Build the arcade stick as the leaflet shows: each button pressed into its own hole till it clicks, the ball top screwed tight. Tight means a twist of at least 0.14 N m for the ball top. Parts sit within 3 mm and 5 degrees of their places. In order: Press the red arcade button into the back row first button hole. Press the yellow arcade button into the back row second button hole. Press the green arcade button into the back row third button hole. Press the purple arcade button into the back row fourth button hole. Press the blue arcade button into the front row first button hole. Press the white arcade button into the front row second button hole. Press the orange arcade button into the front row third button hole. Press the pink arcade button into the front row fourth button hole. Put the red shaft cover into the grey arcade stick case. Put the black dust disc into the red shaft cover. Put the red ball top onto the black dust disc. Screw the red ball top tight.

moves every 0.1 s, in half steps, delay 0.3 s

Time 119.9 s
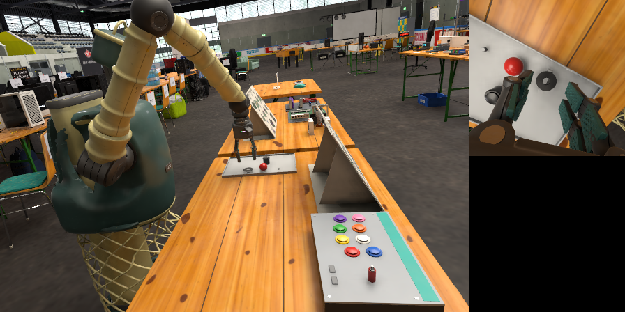C520 R498611546500600500400500496053e446472473

R501552503
R501548503
R498534499
R498520499
R500508500
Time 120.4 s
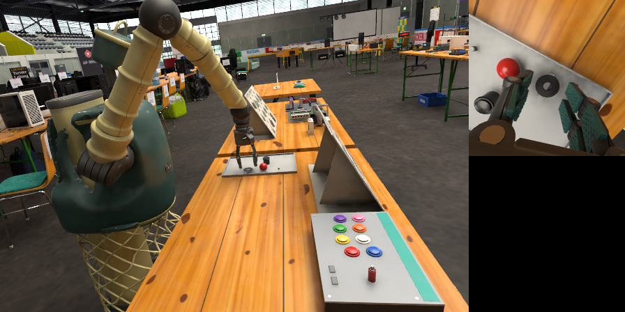C520 R499619546500600500400500496053e450474477

R500502500500498500500
hold
hold
R500500500500500500460
R500500500500500500460
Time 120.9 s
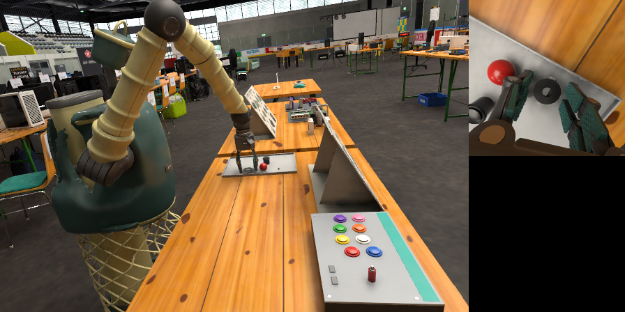C520 R499623546500600500400500495053e453476479

R500500500500500500460
R500498500500500500461
R499496502
R500480500
R502464492
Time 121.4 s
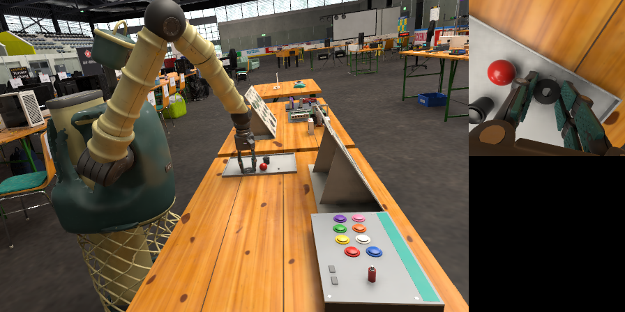C520 R499623546500600500400500495038e453476479

R508452469
R516452442
R525468415
R527484400
R530492392e481510412
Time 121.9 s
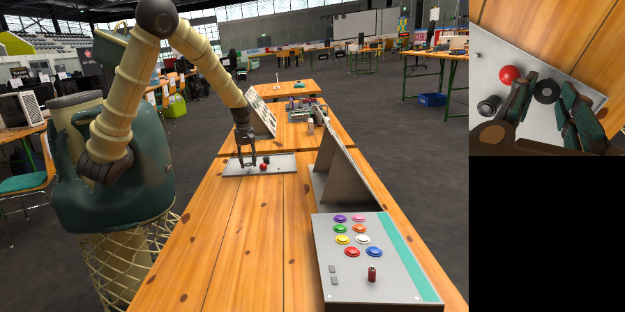C520 R500615541500600500400500495038e449474474

R530490390e479512414
R530490390e478514418
R530492392e476514423
R532492393e475516427
R530492392e474518429
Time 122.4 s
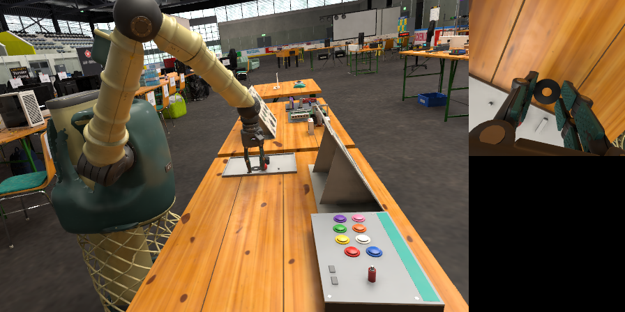C520 R507611514500600501400500495038e443475450

R530492392e474520431
R531492394e472522435
R531492394e473522439
R532490393e474522442
R532490393e476524444
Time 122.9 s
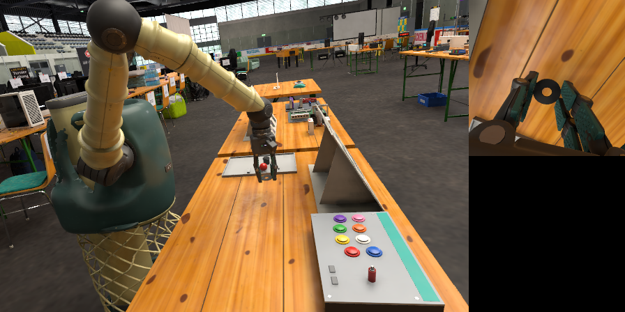C520 R515609484500600501400500495038e435481429

R534492393e478526449
R534492391e482528452
R536490394e485528455
R537492394e487528460
R537492394e491528463
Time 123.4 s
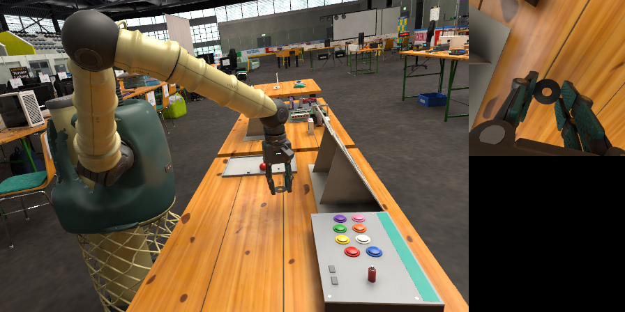C520 R522607455500600501400500495038e428488412

R536490394e492528466
R536490394e495528469
R536492394e500530473
R537492394e503530476
R537490396e507530479
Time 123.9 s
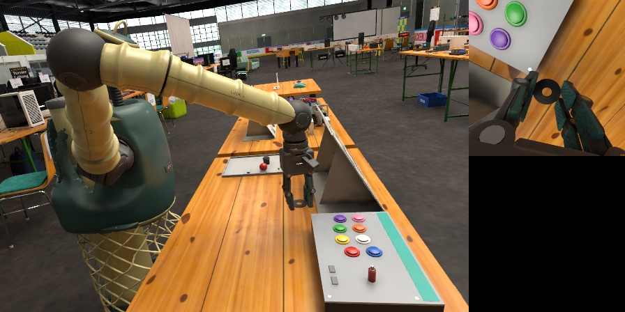C520 R531604426499600501400500495038e425496401

R537490396
R537490396
R537490396
R537490394
R536492398e526538489
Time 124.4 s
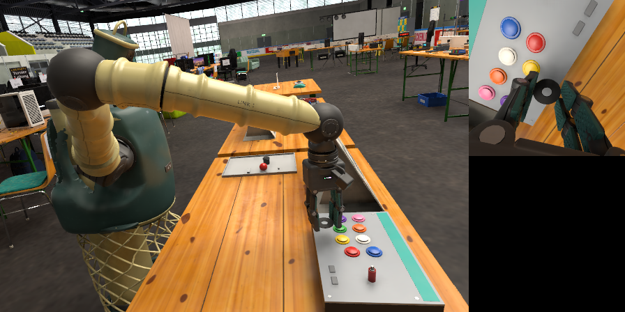C520 R540602397499600501400499495038e426505394

R533494410
R528498423
R523506446
R517512467
R509508486
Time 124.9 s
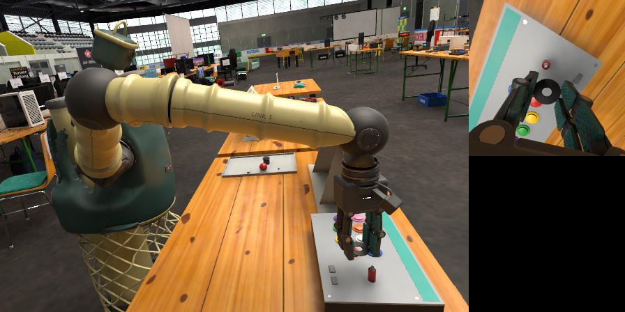C520 R549601369499600501400499495038e433515391

hold
hold
hold
hold
R499502502
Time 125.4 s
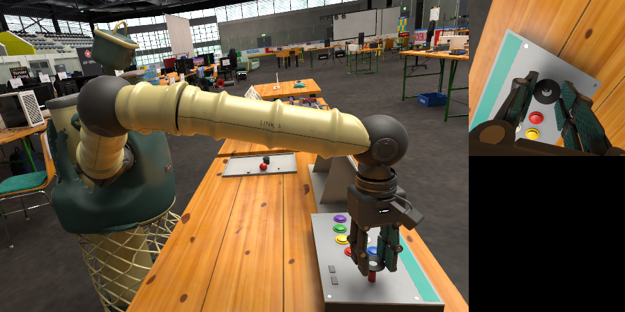C520 R551603363500600500400500495038e437519391

R499506504
R501508504
R501510503
R499510502
R499510502
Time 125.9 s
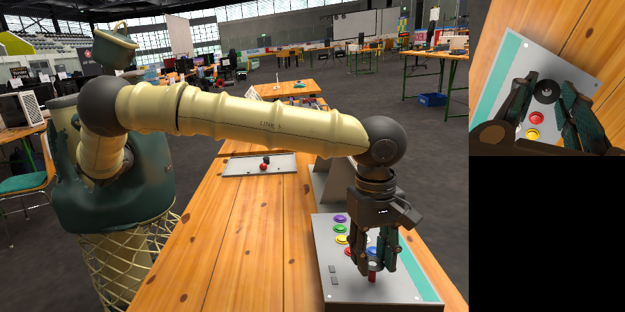C520 R551603363500600500400500495038e437519391

R500510500
R502510501
hold
R501500504
hold
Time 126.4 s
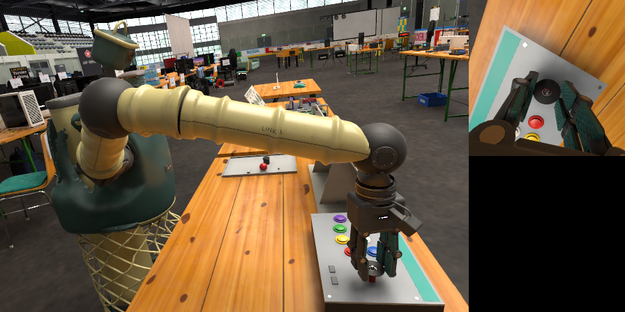C520 R552607363500600500400500495038e438520391

R498502506
R497502503
R496502501
R496502499
R497502497
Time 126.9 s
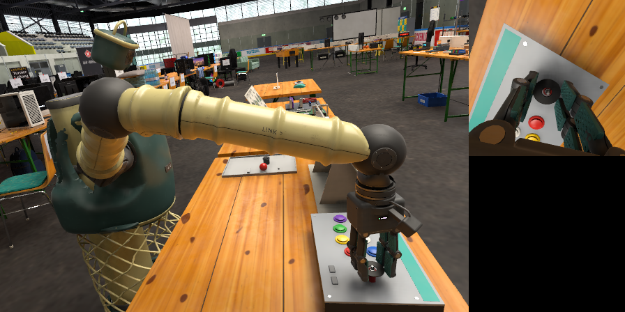C520 R552607364500600499400500495038e438520391

R499502496
R501502496500502500500
R503502499
R504500501
R501502503
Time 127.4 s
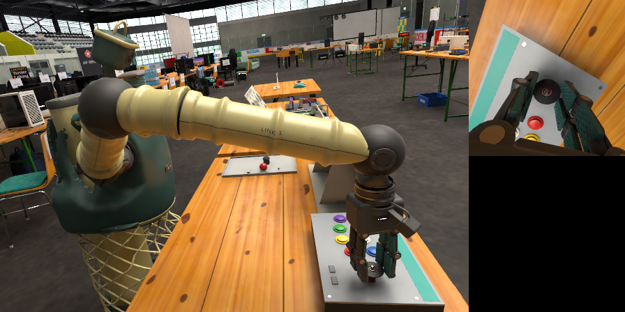C520 R551607363500600500400500495038e437520390

R499506504
R497508503
R499506502
R500506500
R500508500
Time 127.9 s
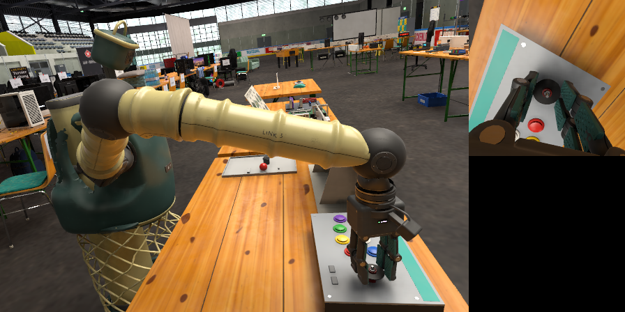C520 R551609363500600500400500495038e438520390

R499508502
R499508502
R499508502
R499508502
hold
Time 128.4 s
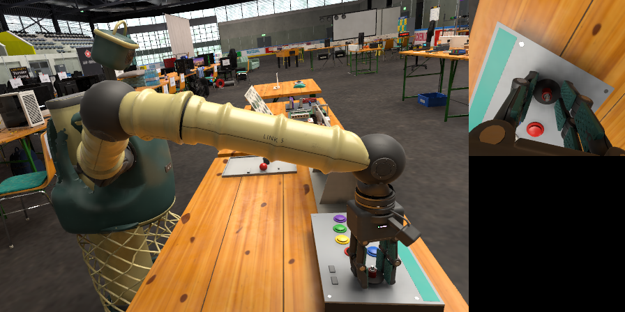C520 R551611363500600500400500495038e438521390

R500500500
hold
hold
R499500502500500500515
hold
hold
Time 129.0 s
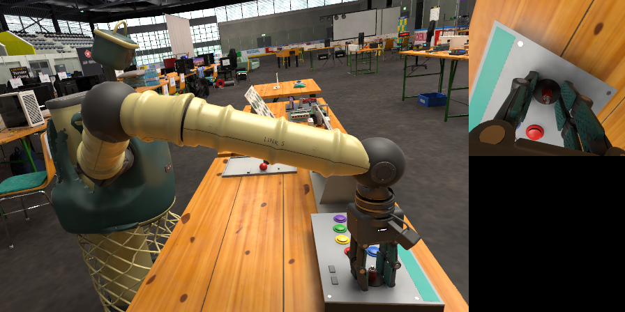C520 R551613363500600500400500495038e438522390

hold
hold
R499482502
R499460502e492490500
R491446520500496500500
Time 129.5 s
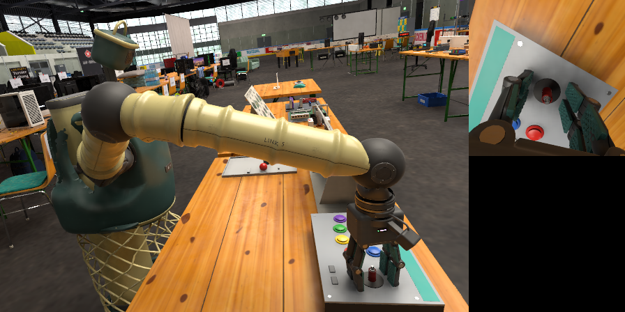C520 R551613363500600500400500495053e438522390

R482446545500490500500
R471462571500488500500
R465484592500488500500
R461500603500488500500
R463502606500488500500e470472503
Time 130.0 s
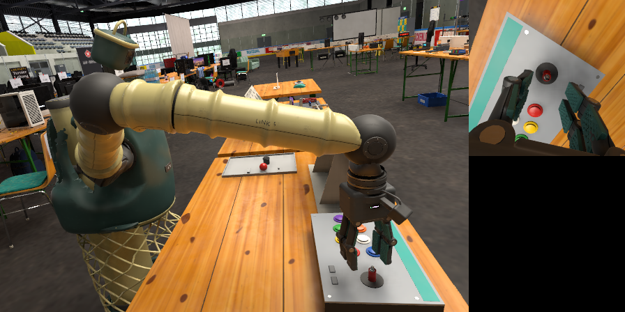C520 R549602369500600500400500491053e435517390

R463502606501488503500
R463504606501488503500
R464504606502488501500
R464504606502488501500e488476513
R466502607502488501500e495478515
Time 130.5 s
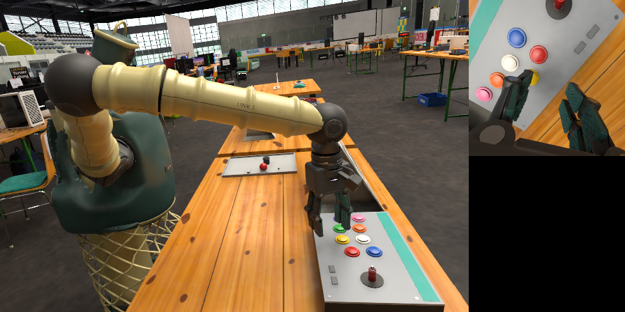C520 R539602397500600499402500480053e425508392

R470504608500488500500e502476520
R471504611500488500500e509476526
R472504609501488503500e512478529
R472506609501488503500e515478532
R475506607502488501500e517478533
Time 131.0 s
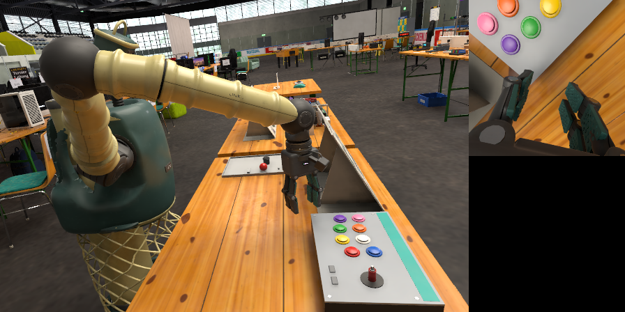C520 R531603426501600499405500469053e423500396

R475504607502488501500e520478536
R474504609502488501500e523478539
R478504610502488501500e529480543
R482504610502488501500e534482546
R482504610502488501500e536482551
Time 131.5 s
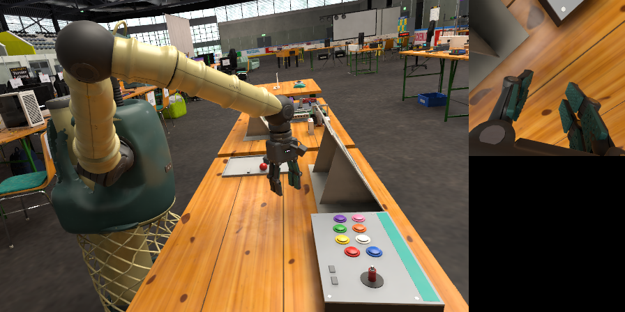C520 R525604452500600499409500459053e427493406

R482504610502488501500e538484554
R482504612500488500500e536486558
R484504610500488500500e538488560
R487506609502488501500
R489506608502488501500
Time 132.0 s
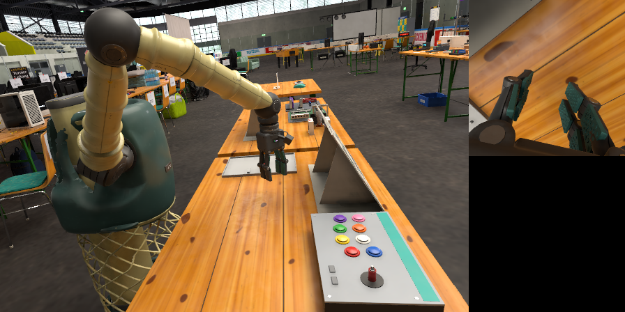C520 R520605484500600499414500449053e436487420

R490504610502488501500
R492502613502488501500
R492504611502488501500
R493506609502488501500e541504570
R495506601503488499500e538506565
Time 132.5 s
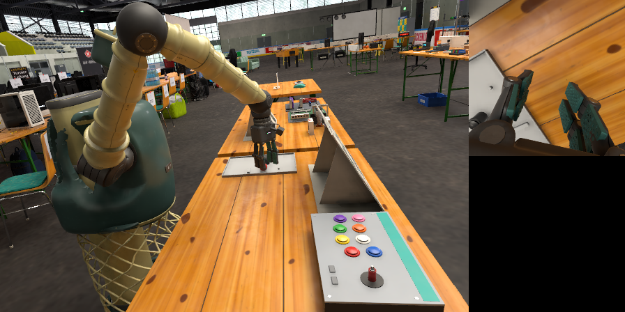C520 R517606514500600499421499439053e447484438

R495506589503488499500e530506558
R494512565502488501500e526510544
R498518539500488500500e522514524
R501516517e514510509
R501508504503496499500e504504499
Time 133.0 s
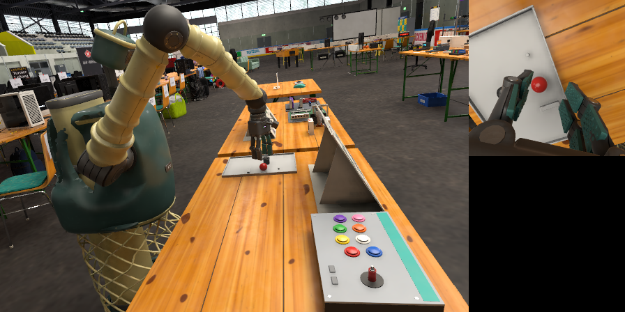C520 R515608540500600500428500431053e457484457

hold
R500498500500500500500
R500500500
hold
hold
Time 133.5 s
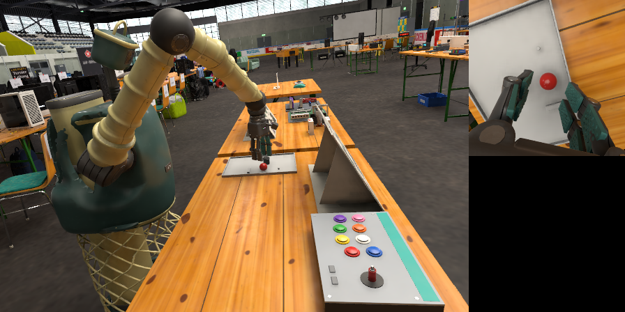C520 R515610544500600500432500427053e460486461

R501500498
R501500498
hold
hold
R499520497
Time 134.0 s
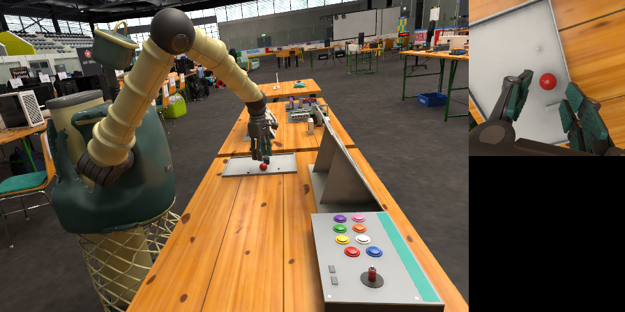C520 R515611544500600500432500427053e460486461

R499538496
R501548498
R500544500
R500532500
R500518500
R500506500
